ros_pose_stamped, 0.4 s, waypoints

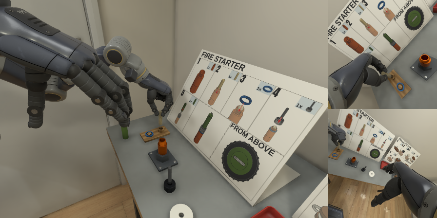R 424 -52 283, 0 0 -100, 100 0 0, 96, tips 15 -12 123, 21 106 124, 4 106 125, -13 107 122, -28 104 102. L 587 235 93, 0 0 -100, -100 0 0, 5, tips 15 -36 124, 24 -54 126, 6 -57 125, -10 -41 56, -22 -41 51. Camera 498 -287 421, 16 84 -51, 98 -20 -1
right_pose: {position: {x: 0.4243, y: -0.0522, z: 0.2831}, orientation: {x: -0.707, y: -0.707, z: 0.001, w: 0.000}}
right_gripper: {position: 0.0960}
right_thumb: {thumb_x: 0.0149, thumb_y: -0.0120, thumb_z: 0.1231}
right_index: {index_x: 0.0211, index_y: 0.1056, index_z: 0.1242}
right_middle: {middle_x: 0.0039, middle_y: 0.1063, middle_z: 0.1253}
right_ring: {ring_x: -0.0126, ring_y: 0.1067, ring_z: 0.1216}
right_little: {little_x: -0.0282, little_y: 0.1043, little_z: 0.1022}
left_pose: {position: {x: 0.5872, y: 0.2346, z: 0.0930}, orientation: {x: 0.707, y: -0.707, z: 0.001, w: 0.001}}
left_gripper: {position: 0.0049}
left_thumb: {thumb_x: 0.0151, thumb_y: -0.0356, thumb_z: 0.1244}
left_index: {index_x: 0.0235, index_y: -0.0542, index_z: 0.1259}
left_middle: {middle_x: 0.0062, middle_y: -0.0568, middle_z: 0.1255}
left_ring: {ring_x: -0.0103, ring_y: -0.0413, ring_z: 0.0564}
left_little: {little_x: -0.0217, little_y: -0.0411, little_z: 0.0513}

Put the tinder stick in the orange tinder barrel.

right_pose: {position: {x: 0.4244, y: -0.0522, z: 0.2831}, orientation: {x: -0.707, y: -0.707, z: 0.001, w: 0.000}}
left_pose: {position: {x: 0.5830, y: 0.2137, z: 0.1410}, orientation: {x: 0.707, y: -0.707, z: 0.000, w: 0.001}}
left_gripper: {position: 0.0000}
left_thumb: {thumb_x: 0.0162, thumb_y: -0.0472, thumb_z: 0.1209}
left_index: {index_x: 0.0220, index_y: -0.0476, index_z: 0.1235}
left_middle: {middle_x: 0.0059, middle_y: -0.0511, middle_z: 0.1231}
left_ring: {ring_x: -0.0102, ring_y: -0.0432, ring_z: 0.0556}
left_little: {little_x: -0.0215, little_y: -0.0416, little_z: 0.0509}
